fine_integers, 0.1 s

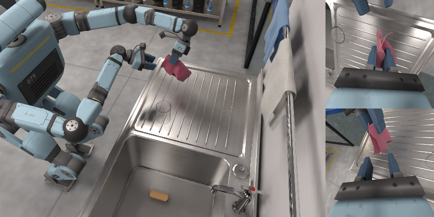R 626 208 1083, 80 41 -44, 39 -91 -13, 40. L 722 247 1094, -33 -28 -90, -9 96 -26, 18. Camera 944 -663 1831, -19 62 -76, 96 29 0
62600,20790,108254,-23886,-3948,-14429,4013,72156,24697,109407,648,-27660,3941,1770

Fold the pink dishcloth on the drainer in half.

65022,21025,107033,-23710,-3378,-14348,3213,72171,24703,109392,645,-27659,3940,932
